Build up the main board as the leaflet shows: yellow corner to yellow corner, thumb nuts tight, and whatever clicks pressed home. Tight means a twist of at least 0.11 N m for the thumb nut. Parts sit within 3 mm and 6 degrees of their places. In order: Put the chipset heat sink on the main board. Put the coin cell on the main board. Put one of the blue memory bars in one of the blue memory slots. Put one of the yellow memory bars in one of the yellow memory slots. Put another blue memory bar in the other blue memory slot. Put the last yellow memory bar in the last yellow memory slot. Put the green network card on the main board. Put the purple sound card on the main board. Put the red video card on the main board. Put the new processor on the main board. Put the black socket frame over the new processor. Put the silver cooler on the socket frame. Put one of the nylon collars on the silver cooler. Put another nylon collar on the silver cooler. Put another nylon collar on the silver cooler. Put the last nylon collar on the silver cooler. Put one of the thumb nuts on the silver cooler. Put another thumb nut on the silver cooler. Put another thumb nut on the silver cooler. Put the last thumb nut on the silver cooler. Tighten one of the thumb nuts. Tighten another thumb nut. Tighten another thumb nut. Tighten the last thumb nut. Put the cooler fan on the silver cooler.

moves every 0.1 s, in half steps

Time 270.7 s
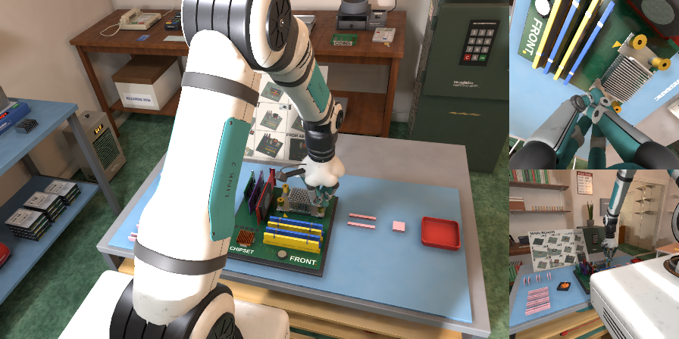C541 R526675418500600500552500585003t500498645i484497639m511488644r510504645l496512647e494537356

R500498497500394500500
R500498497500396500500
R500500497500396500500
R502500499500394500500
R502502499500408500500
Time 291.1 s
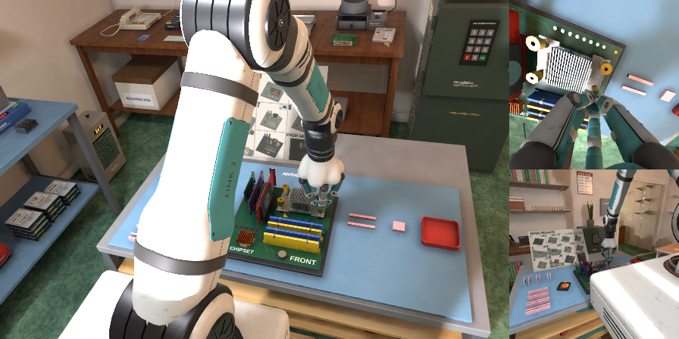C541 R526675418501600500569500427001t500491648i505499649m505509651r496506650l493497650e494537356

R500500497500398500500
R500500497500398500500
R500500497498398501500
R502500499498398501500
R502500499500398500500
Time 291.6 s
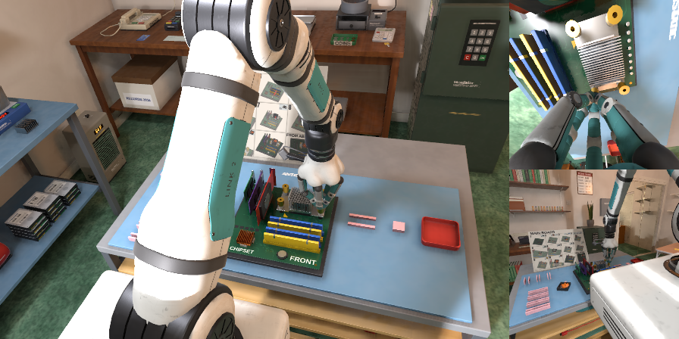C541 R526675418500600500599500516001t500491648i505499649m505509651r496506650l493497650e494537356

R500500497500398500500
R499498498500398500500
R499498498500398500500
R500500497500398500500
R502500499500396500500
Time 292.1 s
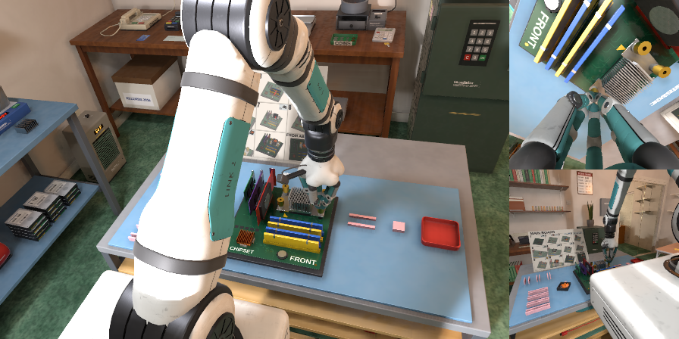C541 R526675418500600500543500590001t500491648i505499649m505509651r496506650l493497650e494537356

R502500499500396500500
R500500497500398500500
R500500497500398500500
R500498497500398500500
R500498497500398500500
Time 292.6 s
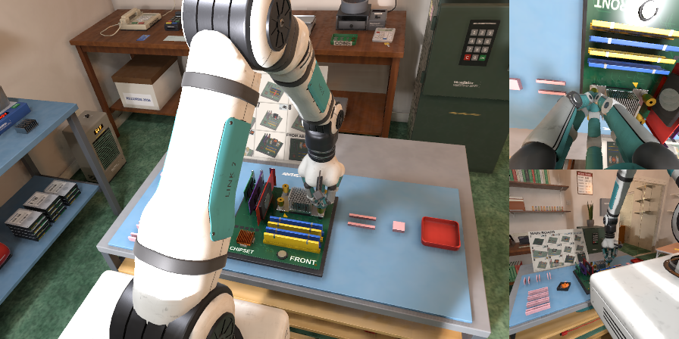C541 R526675418500600500449500586001t500491648i505499649m505509651r496506650l493497650e494537356

R500498497500398500500
R499498498500398500500
R499500498500398500500
R500500497500398500500
R500498497500398500500
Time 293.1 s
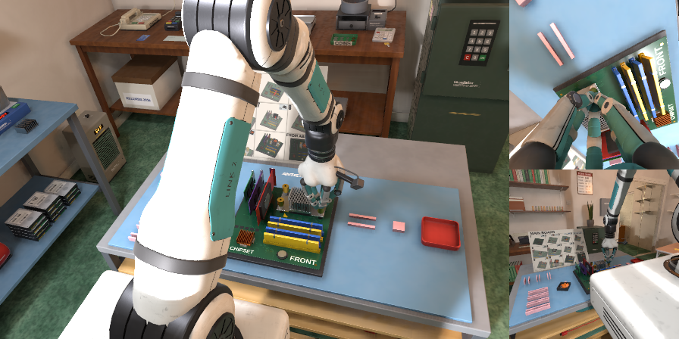C541 R526675418500600500400500507001t500491648i505499649m505509651r496506650l493497650e494537356

R500498497500398500500
R500498497500398500500
R500500497500398500500
R500502497502408499500
R499510498502444499500
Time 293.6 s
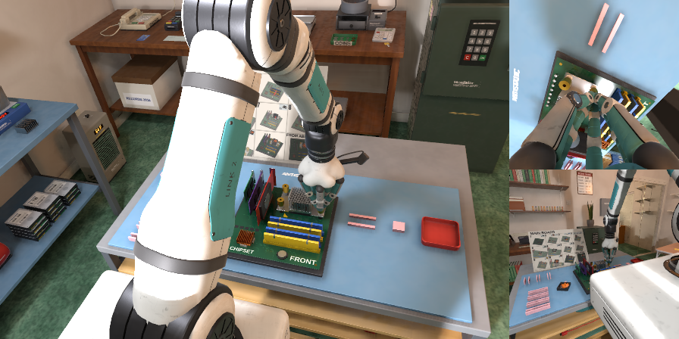C541 R526675418500600500432500427001t500491648i505499649m505509651r496506650l493497650e494537356

R499516498500492500500
R500514497500546500500t500527481i465510470r523468468l538513468
R499516496500584500500r524467467l539513467
R499516496500600500500
R499514496498606501500
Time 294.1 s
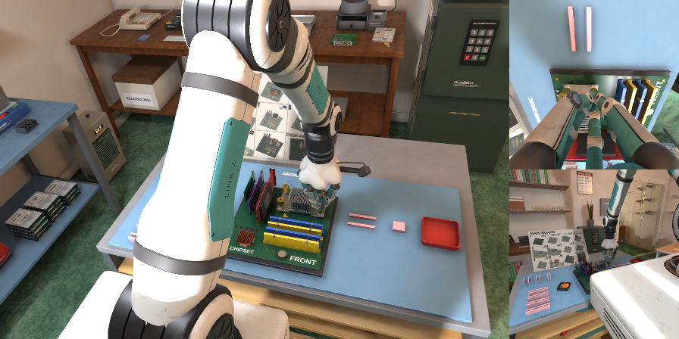C541 R526676418501600500403501476001t500491648i505499649m506509651r496506650l493497650e494538357

R499514496500606503500
R499516496501606502500
R498516494500606500500
R498514494498604501500
R498514494498604501500
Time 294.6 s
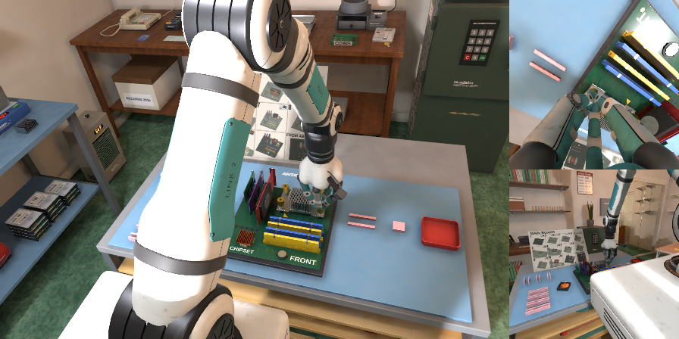C541 R526676418501600501425500567001t500491648i505499649m506509651r496506650l493497650e494538357

R500516493498606501500
R498516494500606503500
R499516496500606503500
R500516493498606501500
R498516494498606501500
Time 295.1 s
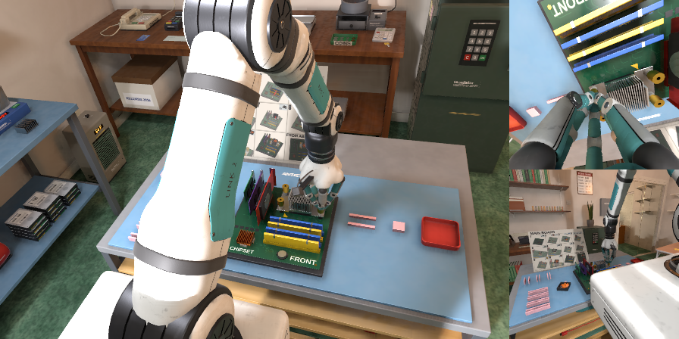C541 R526676418501600500513499599001t500491648i505499649m506509651r496506650l493497650e494538357

R498516494498604501500
R498516494498604501500
R498516494501606502500
R498516494501606502500
R498516494498606501500
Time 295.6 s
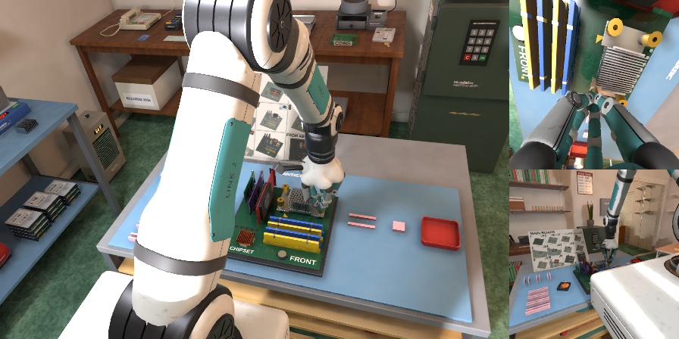C541 R526676418501600501589499545001t500491648i505499649m506509651r497506650l493498650e494538357

R498516494498606501500
R498516494500606503500
R499516496501604502500
R499516496500604500500
R496518495498606501500
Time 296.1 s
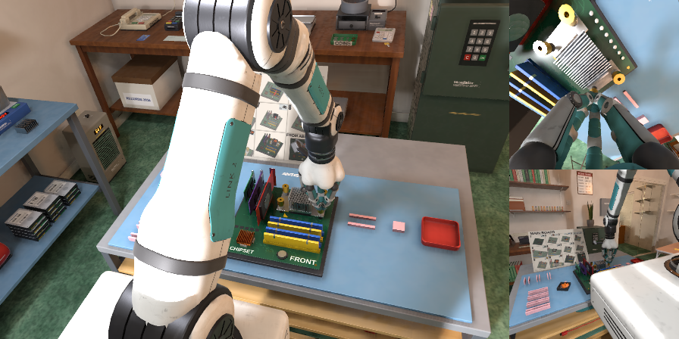C541 R526676418501600501588500452001t500492648i505499649m506509652r497506650l493498650e494538357

R496518495500606503500
R498518497500606500500i465510470
R498516497500606500500
R498516497501606502500
R499518496500604503500
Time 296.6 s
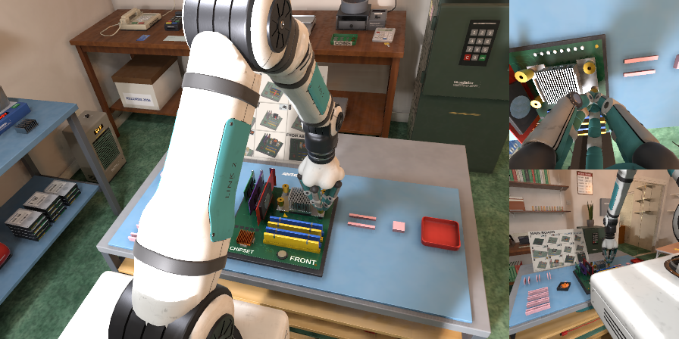C541 R526676418500600501510501401001t500492648i505499649m506509652r497506650l493498650e494538357

R499518496498592501500
R499518496498554501500
R499518496500520500500
hold
hold
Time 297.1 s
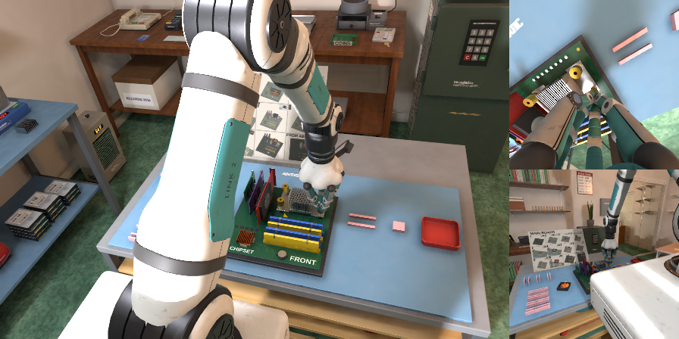C541 R526676418501600501477501403001t500492648i505499649m506509652r497506650l493498650e494538357

R500504497
R500492497498494501500
R500490500500458500500
R500492500500418500500m475465467r523467468l538513468
R500496497500400500500t500522485i471508477m480471476r518474477l531510476
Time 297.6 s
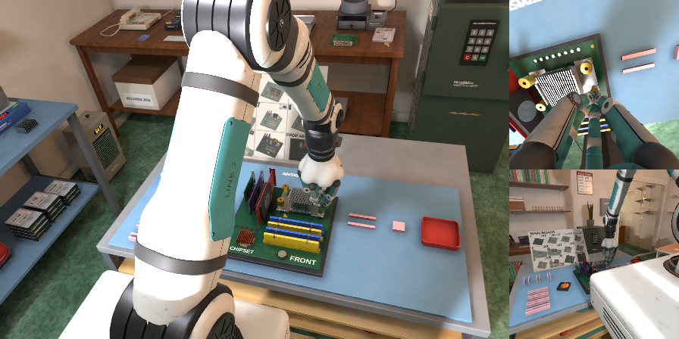C541 R526675418500600500519500402001t500492648i505500649m506509652r496506650l493497650e494537356

R500498497500396500500t500508493i491502492m490486487r507489490l514505488
R500498497500396500500t500496498i506497497m501500494r496505497l497499495
R500498497500396500500t500494499i512495500m504505497r495506496l493498497
R500498497500416500500t500505500i499499502m496494499r501497501l504502501
R500498497500458500500t500505501i495501503m494491501r504493502l508503502
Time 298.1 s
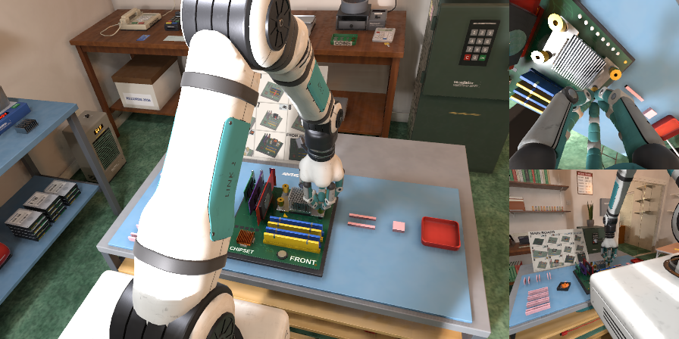C541 R526674418500600500587500450009t500489647i512497650m508511650r493510651l488496651e494537356

Ri492502500r505493500l508503499
Rt500506499i492502498r505493497l509503497
R500502497500500500500t500509496i485505493m491487493r509487493l516505493
R500506497t500517489i473509484m483476483r517476484l528509484
R500508497t500522485i464511477m478469477r522470477l537512476
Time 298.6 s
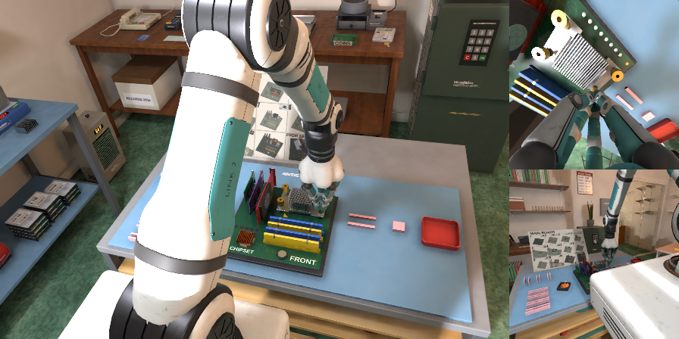C541 R526675418500600500588500452001t500492648i508498651m506508651r495507651l492498651e494537356

R499512498t500526481i458513469m474464468r526465468l542514468
R499514498t500526481i457514467m473463466r526464467l542513467
R499518496i458514467r526464467l542514467
R498526494
R497532492m475466468
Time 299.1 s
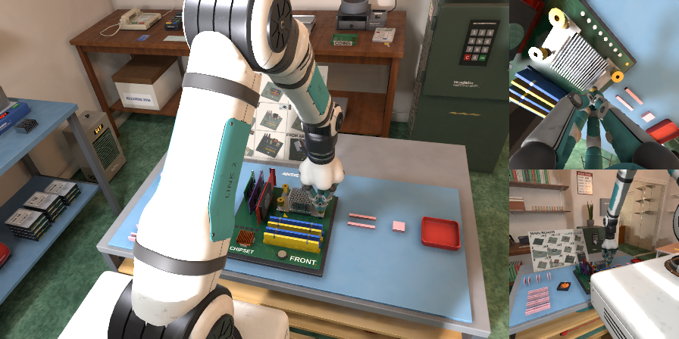C541 R526676418501600501588499452000t500492647i507497651m504505650r494504650l493497651e494538357

R497536492m475466468
Rm475466468
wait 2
R495542494
R495546494497504502500
R495546494497520502500
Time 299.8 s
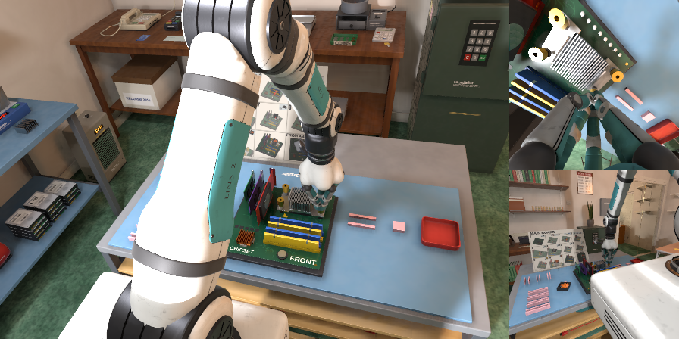C541 R526676418501600501587500451000t500492647i507497651m504505650r495504650l493497651e494538357

R495546494498538501500
R497546492498548501500
R497546492497550502500t500525482i459514468m475468470r526467469l541513468
R497546492497550502500t500522486i465513475m479473477r522472476l536512475
R497546492497550502500t500518489i470511481m482478483r519477482l530510481
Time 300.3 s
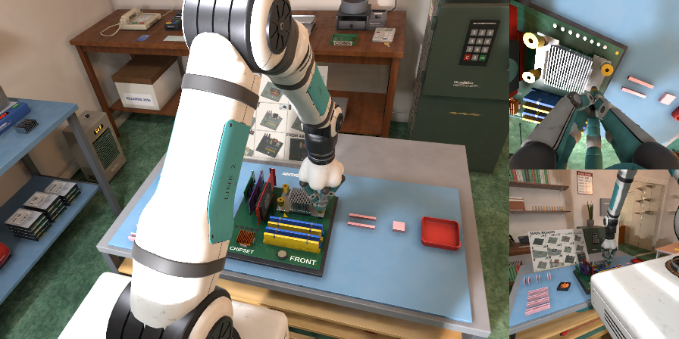C541 R526676418501600501560500420000t500492647i507497651m504503649r496505650l493497651e495538357

R497546492498552501500
R497548492498552501500t500519488i469511480m481477482r519475481
R497546492497550502500i468512479m480476481r520473479l532510479
R499546491497550502500t500520487i466512478m479475479r520471478l533511478
R499546491497552502500t500521486i465513476m479474478r519470477l534510477
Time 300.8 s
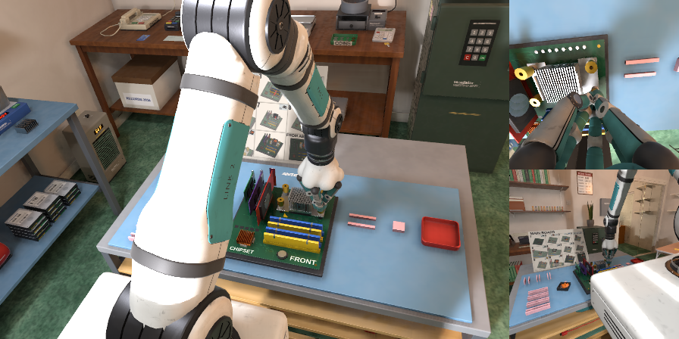C541 R525676418501600502518502402000t500492648i508495651m504504650r498507651l493499650e494538357

R499546491497552502500t500522485i464514474m478473476r520469475l535510475
R500546493494550502500i463514473m478472475r521467474l536511474
R500548493494546502500t500523484i462515472m477471474r522466472l537511473
R500548493497530502500t500524483i461515471m477471473r523465471l538511471
Ri460516469m476470471r523464469l539511470
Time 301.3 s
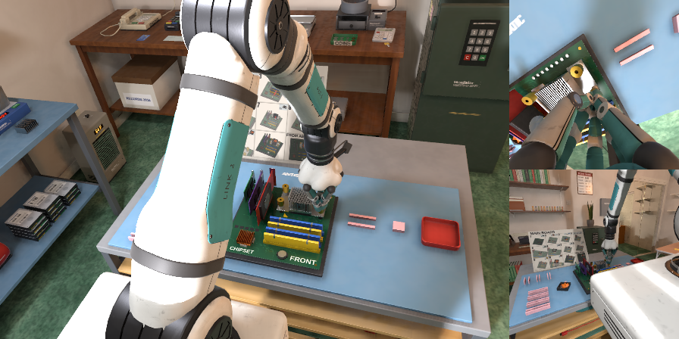C541 R525676418501600502479502402000t500492647i508495651m504503649r497508651l493499650e494538357

Rt500525482i459516468m475469470r524463468l540511469
Rt500526481i458516466m475468469r524462466l541512467
R500542493
R502518496
R504492499496498501500m475468469
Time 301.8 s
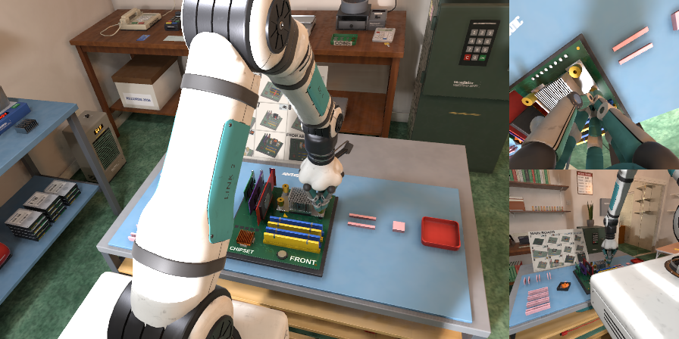C541 R526676417500600501478501402000t500492647i508496651m504502649r497508651l493498651e494538357

R503486500497470500500m475469469
R500490500500438500500t500526481i458515467m476470470r523465469l540512469
R499496496500424500500t500519487i468512478m482478481r519472477l531510478
R500498497500420500500t500505495i489505492m495496494r506489490l511503490
R502500499500420500500t500494499i505500496m505508498r496504497l493497497
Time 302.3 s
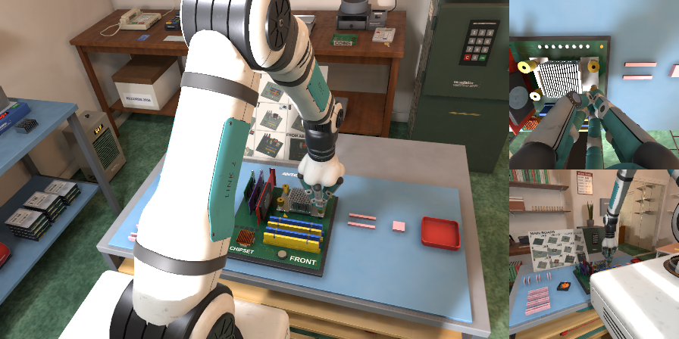C541 R526674418500600500538500408000t500491647i510495652m503503649r495509651l491498651e494537356

R502500499500428500500t500502499i497503497m503505501r500499498l500500498
R500500497500456500500t500502500i492505497m498498500r505492498l507502499
R500500497500484500500t500508497i481507493m492489496r511484492l517505493
R499504498t500515490i469510481m483477483r519474480l529508481
R499510498t500523483i457515468m476467470r526464468l540512469
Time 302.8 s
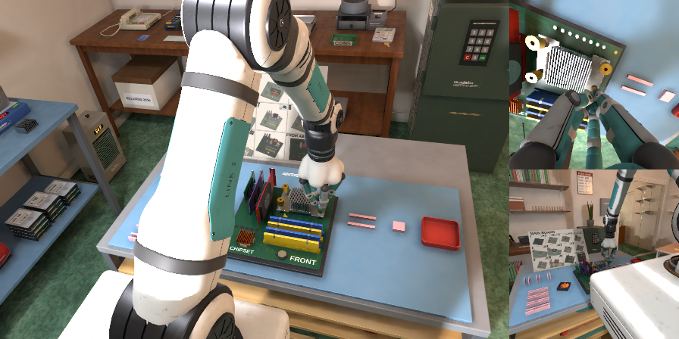C541 R526675418501600500562500422000t500492646i509495651m503504650r494508651l492497650e494537356

R500512497t500524483i457516466m476468468r526465467l540513468
R500514497m476468469
R499518496
R498526494
R497532492
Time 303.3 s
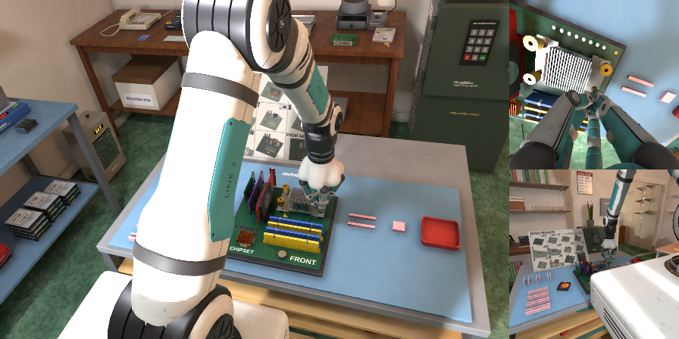C541 R526676418501600501562500422000t500492646i508495651m502503649r494507651l493497650e494538357

R496536491m477469469
hold
hold
R497542490
R497548490497504502500
R497550490498520504500
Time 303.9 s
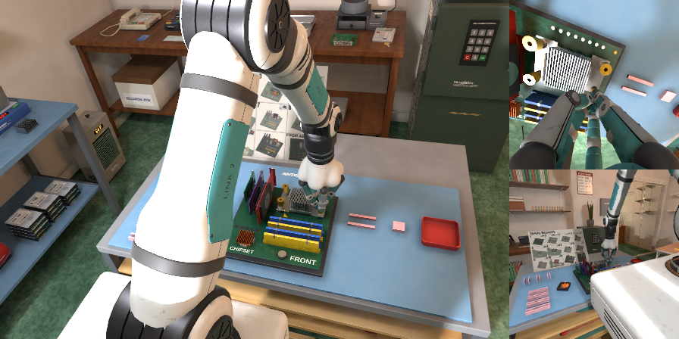C541 R526676418502600502560500420000t500492646i508495651m503502649r494507651l493497650e494538357

R496550491498538504500
R496550491497546502500
R497550492497546502500
R497550492498536504500
R497550492498524504500
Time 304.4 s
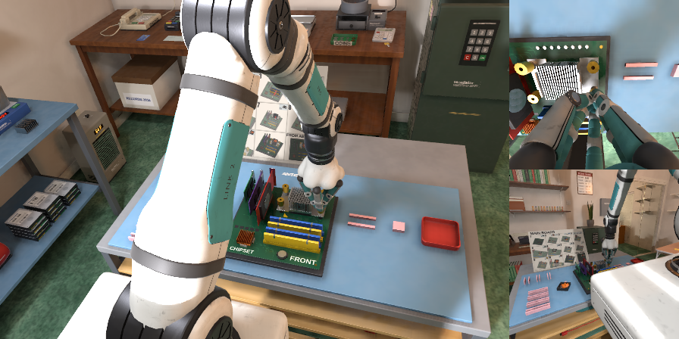C541 R526676418501600502528501404000t500492646i508494651m503502649r495507651l493498650e494538357

R502502503500494500500
hold
hold
R502506496500502500500t500522484i458516467m477469470
Ri458516466m476469469r525464466
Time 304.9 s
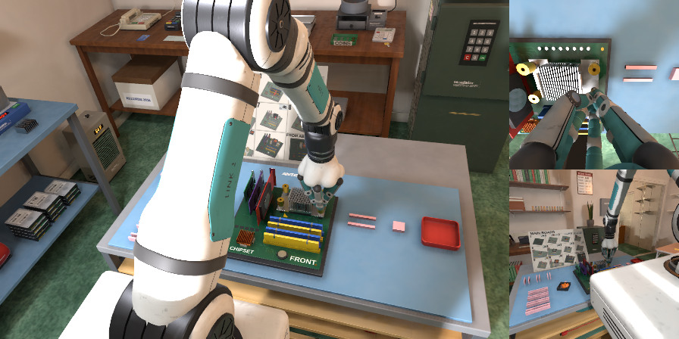C541 R526675418501600501532501405000t500492646i508495651m503503649r495508651l493498650e494538357

R502502496500496500500
R502492496500482500500
R500482500500462500500i459515468m477470470r525465467l538512468
R494476502500434500500t500515490i469512478m484479481r517476480l528509479
R488476507500410500500t500502497i491505493m496496493r505493493l506502494
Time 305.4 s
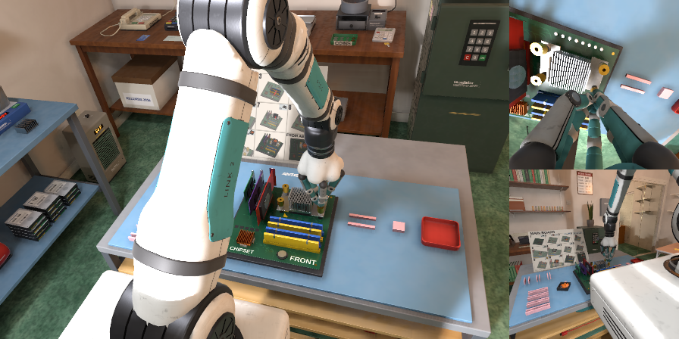C541 R525672419501600501566501425000t500492646i509495652m503503649r495508651l493498650e493536355

R485486511500398500500t500494500i504501495m505508497r497503496l492497498
R485494513500396500500t500493501i505500496m507510500r496505498l491496499
R485498513500396500500i504500496m505507499r498502496l496498497
R484500512500396500500t500497501
R485500511498394501500i501500499
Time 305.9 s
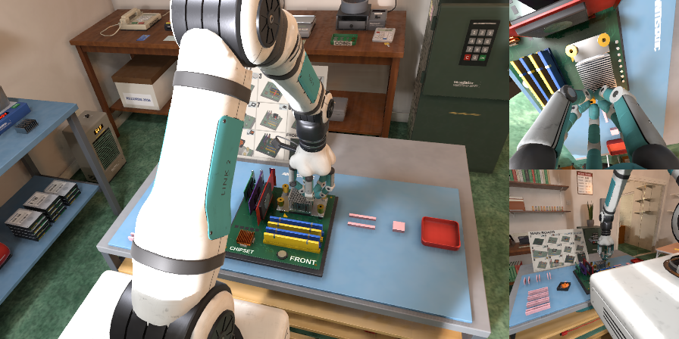C541 R521671423500600501599500513013t500485646i514495647m508511647r492512646l487496646e491536356

R485498511498390501500
R487498512500390500500
R489500513500390500500
R488500511500390500500
R487500509500390500500
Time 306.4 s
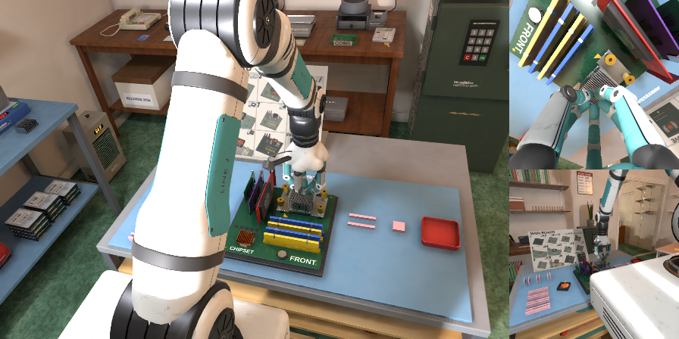C541 R517671427499600500538501592013t500486646i514495647m509512647r491512646l487496646e490537358

R487500509500390500500
R487500509500390500500
R488500511500390500500
R488498511500392500500
R488498511500392500500
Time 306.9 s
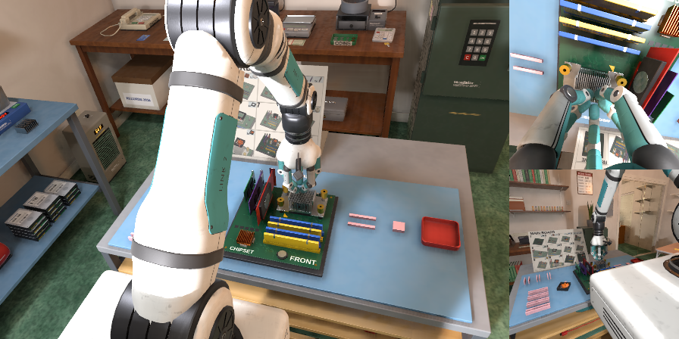C541 R514671430500600499440501580013t500486646i514495647m509512647r491512646l487496646e488538360

R488498511500390500500
R488498511500390500500
R487498512501390502500
R485500513501390502500
R484500512500390500500
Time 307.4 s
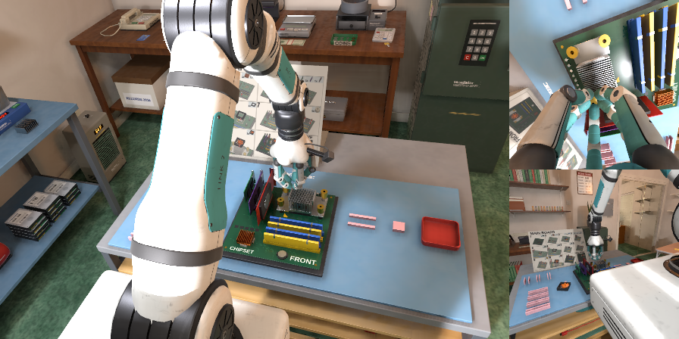C541 R510671434501600499401500488013t500486646i514495647m509512647r491512646l487496646e486539362

R484500512500394500500
R483500515500398500500
R485504513500412500500
R487506509501428502500
R492510506501448502500
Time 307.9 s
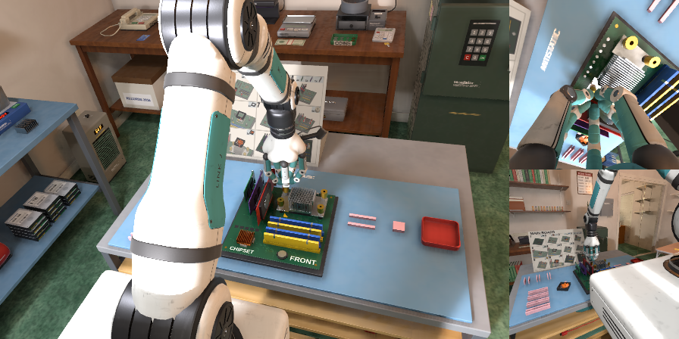C541 R506672438501600500441500419013t500486646i514495647m509512647r491512646l487496646e485541365

R497510502500468500500
R499506498500484500500
hold
hold
hold
R500496497t500501500i499501500m499499500r500499500l501500500
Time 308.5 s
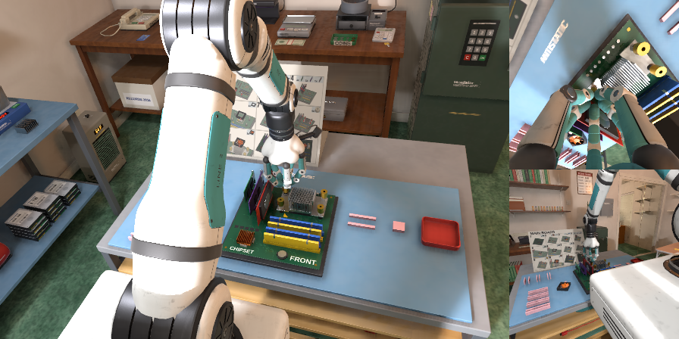C541 R505674438501600500450500413013t500486646i514495647m509512647r491512646l487496646e485542366

Rt500504500i496502500m497496500r502496500l504501500
R500500497i495502500
R500504497t500505500i495501500m497496500r503496500l504502500
R500510497t500505500i494502499m496494500r503496500l505502500
R502512496500508500500t500506500i492502502m495493502r504495500l506502500
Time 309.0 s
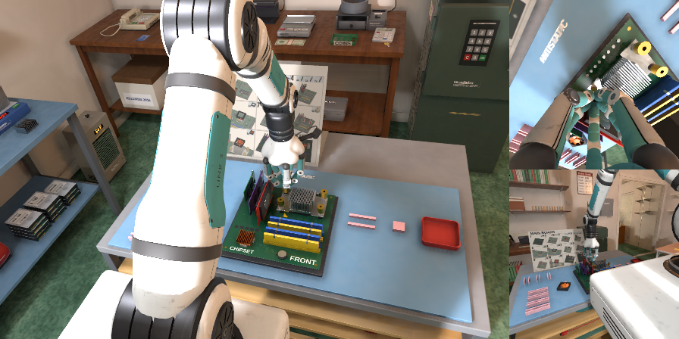C541 R505675438501600500450500413007t500489647i511496648m506509648r493510648l489497648e485542366

R501508494500544500500t500507499i492503501r505493501l508502501
R501504494501580502500t500506497i490503497m494491497r507491498l510503498
R499508496501598502500t500517489i476508484m484478486r514481484l523507485
R501510494500604500500t500526482i463512472m476467473r521471471l535511473
R501508494498604501500t500529479i459514466m473463466r523468465l539513467
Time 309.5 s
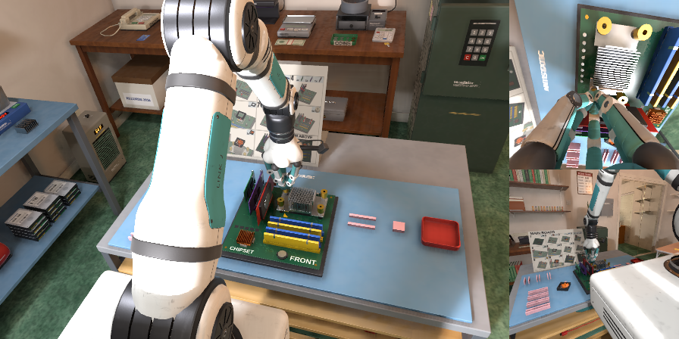C541 R505675438500600501406501466001t500491648i508497651m505506651r494507649l492498650e485543366

R501508494498604501500t500528480i460514467r523469467l539512468
R501508494500604500500t500527481r522470469
R501508494500604500500
R501508494500604500500r522470468
R501508494498604501500
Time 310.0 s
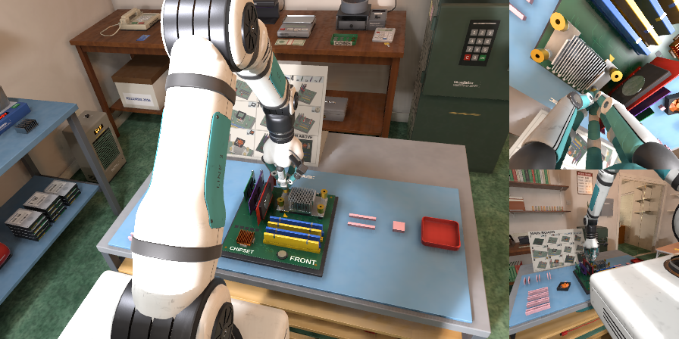C541 R505675438501600500419500558000t500492647i508497651m504505650r495507649l492498650e485543366

R500508493498604501500
R500508493500604500500
R500508493500602500500
R501508494500602500500
R501508494498604501500
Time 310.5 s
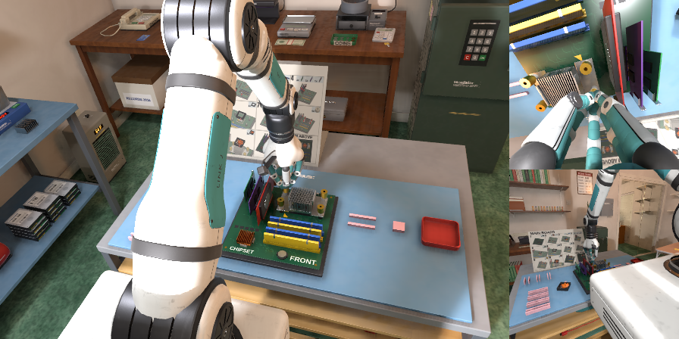C541 R505675438501600500501500600000t500493647i508497651m504505650r495507649l492498650e485543366

R499508496498604501500
R501508494500604500500
R501508494500604500500
R501510494500604500500l538512468
R501510494500604500500
